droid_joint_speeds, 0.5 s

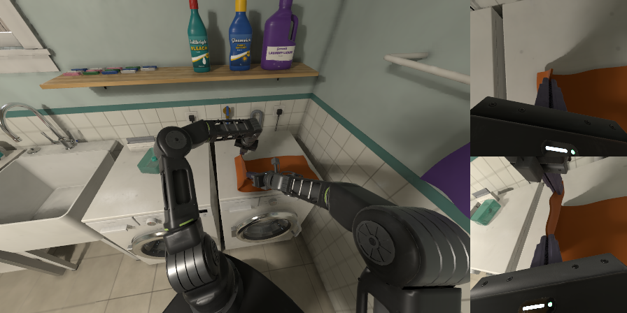R joints -47 48 -12 102 -79 -24 66, 485 295 961, 24 79 -57, 88 -42 -21, 3. L joints 51 36 55 93 -79 67 53, 600 419 961, 27 35 -90, 44 -87 -21, 3. Torso joints 550. Camera 39 51 1563, 58 43 -69, 60 -80 0

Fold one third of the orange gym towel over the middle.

[0.37, 0.21, -0.21, -0.31, -0.43, -0.55, 0.37, 1.00, -1.09, 0.43, -0.88, -0.68, 0.08, 0.14, 0.07, 1.00, -0.003]
